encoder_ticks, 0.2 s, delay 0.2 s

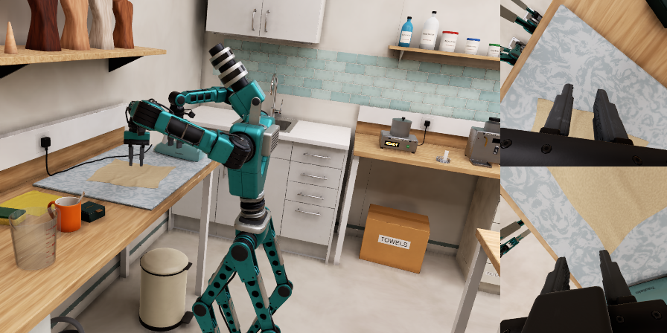R joints 115 45 -109 104 107 -85 -15, 440 -198 140, -1 0 -100, 94 -34 -1, 41. L joints 113 23 -110 88 111 -90 -5, 467 115 133, -7 15 -99, 90 43 0, 28. Torso joints 198. Camera -297 1575 677, 20 -93 -30, -97 -24 10
3362,2563,807,3233,3270,1075,1877,41,3331,2308,796,3047,3308,1024,1994,28,198

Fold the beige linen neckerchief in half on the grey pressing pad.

3269,2594,787,3175,3191,1129,1574,30,3255,2223,819,3066,3255,1139,1981,29,198
